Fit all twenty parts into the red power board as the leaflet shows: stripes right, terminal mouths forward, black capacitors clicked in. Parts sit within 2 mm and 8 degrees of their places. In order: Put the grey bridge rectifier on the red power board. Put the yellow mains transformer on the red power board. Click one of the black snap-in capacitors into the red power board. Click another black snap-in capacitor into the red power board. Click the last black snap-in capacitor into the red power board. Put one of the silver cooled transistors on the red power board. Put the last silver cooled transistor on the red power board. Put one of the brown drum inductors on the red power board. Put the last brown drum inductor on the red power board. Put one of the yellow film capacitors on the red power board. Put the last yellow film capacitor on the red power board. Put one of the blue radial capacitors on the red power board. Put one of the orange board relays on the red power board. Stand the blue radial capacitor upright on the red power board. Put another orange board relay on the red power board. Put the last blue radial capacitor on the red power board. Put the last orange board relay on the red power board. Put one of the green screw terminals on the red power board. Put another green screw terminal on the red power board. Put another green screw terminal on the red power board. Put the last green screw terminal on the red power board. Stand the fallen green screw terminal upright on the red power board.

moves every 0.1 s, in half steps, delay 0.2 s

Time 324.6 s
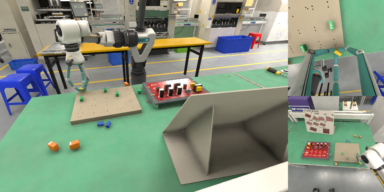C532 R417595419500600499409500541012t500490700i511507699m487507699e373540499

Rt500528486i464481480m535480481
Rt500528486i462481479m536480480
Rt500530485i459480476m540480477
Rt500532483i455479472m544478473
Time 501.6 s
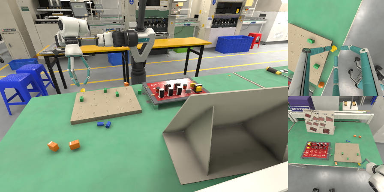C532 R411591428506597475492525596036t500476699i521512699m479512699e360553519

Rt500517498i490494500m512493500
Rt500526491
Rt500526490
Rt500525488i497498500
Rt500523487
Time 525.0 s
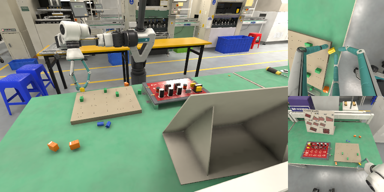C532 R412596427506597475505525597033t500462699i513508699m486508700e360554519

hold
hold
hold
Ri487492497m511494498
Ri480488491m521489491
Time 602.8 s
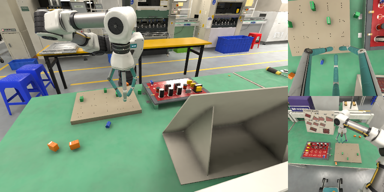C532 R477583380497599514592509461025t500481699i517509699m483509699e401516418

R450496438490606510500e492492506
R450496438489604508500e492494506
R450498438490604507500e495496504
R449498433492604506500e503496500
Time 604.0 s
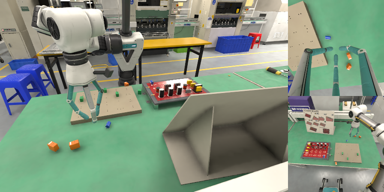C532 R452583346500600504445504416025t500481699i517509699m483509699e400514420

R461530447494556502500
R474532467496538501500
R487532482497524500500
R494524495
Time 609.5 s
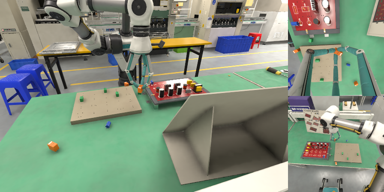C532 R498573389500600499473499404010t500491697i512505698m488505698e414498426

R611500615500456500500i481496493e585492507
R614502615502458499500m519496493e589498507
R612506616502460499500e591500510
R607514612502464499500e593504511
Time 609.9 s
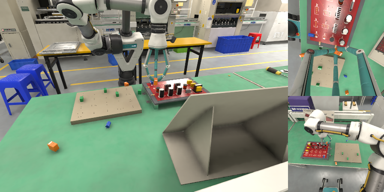C532 R515573407500600499499499400011t500491697i512505698m488506698e427496428

R598526604502470499500i482496494m518496494e588508512
R575542579502478499500
R552556554502484499500i481496493
R527558530i480496493m519495493
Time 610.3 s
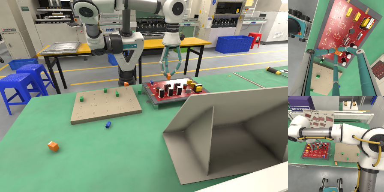C532 R533576425500600500520500402011t500491697i512506698m488506698e442496430

R512550513t500503499
R504532505i481496493m519496493
R501516504
hold
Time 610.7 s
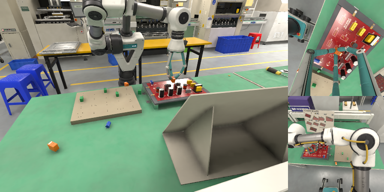C532 R539585432500600500526500404011t500491697i512506699m488506698e448499430

hold
hold
hold
R501498502
Rt500502500
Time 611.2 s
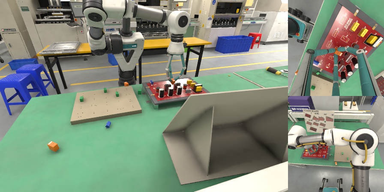C532 R539587432500600500527500404011t500491697i512506699m488506698e448500429

R502500499m519497493
hold
Ri480497493
hold
hold
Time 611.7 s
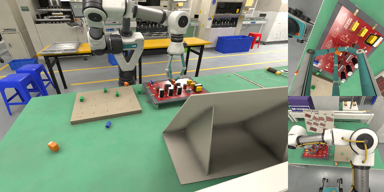C532 R539587432500600500527500404011t500491698i512506699m488506698e448500429

R501500504493500498500
R500504507485502493500
R499506508481502491500
R498508507
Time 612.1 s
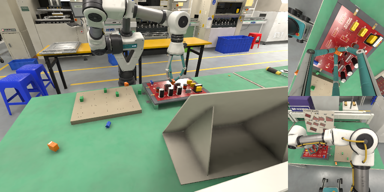C532 R539587431500600500526500404011t500491698i511506699m488506698e448500429

R500506503
R501506502
R501506502t500501499
R502506503
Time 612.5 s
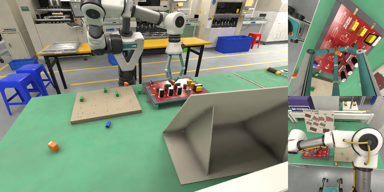C532 R539588432504600492526491404011t500491697i511506699m488506698e447497430

R501508502e504502499
R501510502m519498494
R501498502t500501500
hold
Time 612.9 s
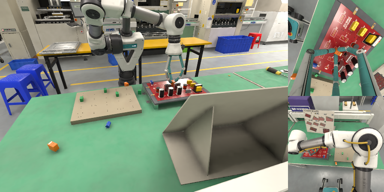C532 R539589431505600492525491404011t500491697i511506698m488506698e447497430

hold
hold
hold
hold
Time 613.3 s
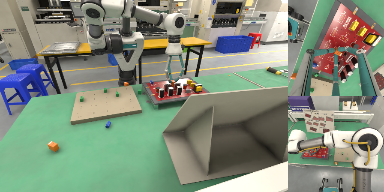C532 R539589431504600492525491404011t500490697i511506698m488506698e447497431

R501498504e501508494
Re501508494
R499498506
hold
R498500507
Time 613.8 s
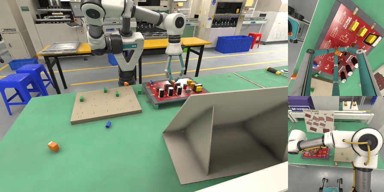C532 R539589432504600492525491404011t500490697i511506698m488506698e447497431

Rm520497493
R500500503
R501500502
R501502502
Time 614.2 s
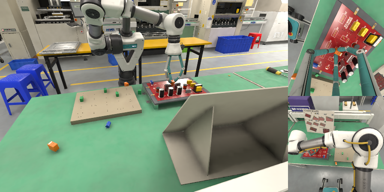C532 R539589432504600492525491404011t500490697i511506698m488507698e446497431

R501504502
R501506502
R501506502
hold
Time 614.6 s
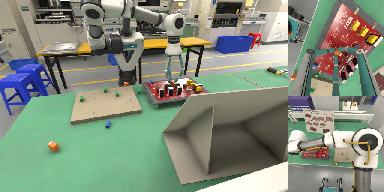C532 R539590432504600492525491404011t500490697i511506698m488506698e446497430

R501504502
hold
hold
hold
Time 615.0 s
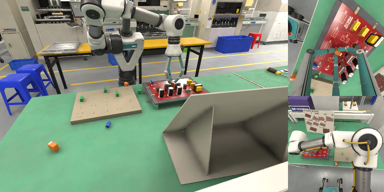C532 R539590432504600492525491404011t500490697i511506698m488506698e447498430

R501500502t500501500i488498496m512498496
R501498502t500501500i498500500m502500500
Rt500499500i501500500m499500500
R501494502t500498500i501501500m499501500
R502482503t500497500i501501500m498501500
R502468503498498501500t500497500i501502500m498502500
R501458504493480500500t500491501i506504500m494504500
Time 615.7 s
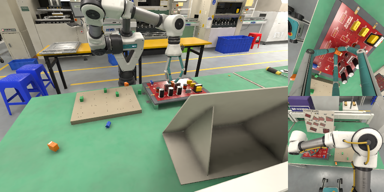C532 R539590432504600492525491404015t500489697i514506699m486507699e447498430

R501458504487458502500t500489501i508505500m493505500
R502464506479432505500t500490502m494504501
R502470506473414510500t500494501i504503501e500496503
R503476508469402515500m498501501e501494504
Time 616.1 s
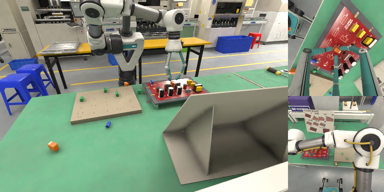C532 R539584432505599488538487408032t500478698i520511699m480511699e446497431

R501480509465396520500e501494504
R500482507463396524500t500499500e501498502
R502484506463396527500e505498504
R504484505464398532500e506496505
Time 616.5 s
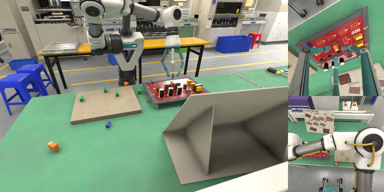C532 R539580432507596475580479444039t500474699i523513700m478513700e445495432

R505486506462400536500e510496507
R506488505462402540500e513496508
R506490505460402544500e514494509
R508490504460404547500e517492513
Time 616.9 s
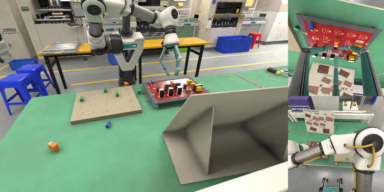C532 R540578431510591460599489501039t500474699i523513700m477513700e446494433

R510492503459406550500e519498509
R510494500459410555500e524518492
R512498499458414558500e530520493
R514500499458416561500e535512504
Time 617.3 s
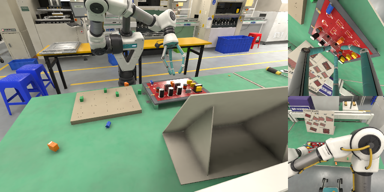C532 R541576431513583446584519551039t500474699i523513700m477513700e449493435

R514502499457418564500e536498518
R514504499457424564500
R515506497460432561500e533506511
R512508496466444555500e531522495
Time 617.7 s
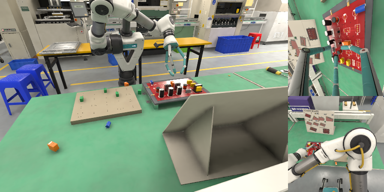C532 R543576429515574434541556572039t500474699i523513700m477513700e454494436

R510510497470454547500
R507510500477464537500
R505508504483474527500
R502504503490484517500
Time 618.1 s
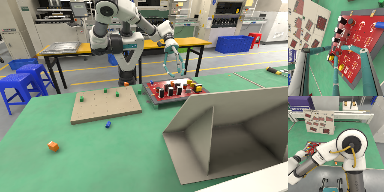C532 R545577428517565426499576565039t500474699i523513700m477513700e459496437

hold
hold
R500500503498500501500
hold
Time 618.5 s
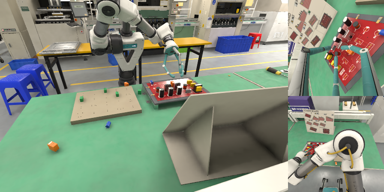C532 R545578428518562424486579560039t500474699i523513700m477513700e461496439

hold
B498497500
B490489500
R500496503 B480477500
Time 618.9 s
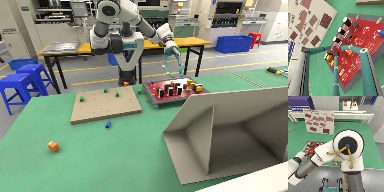C532 R545578428518562423486579560039t500474699i523513700m477513700e461496439

B472466500
B466458500
B463456500
B464458500
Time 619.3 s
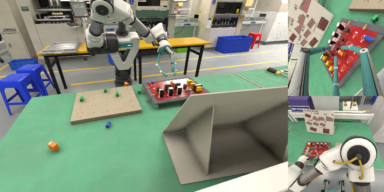C532 R533578434517561423485579560039t500474699i523513700m477513700e451495443

B470465500
B478475500
B487487500
hold
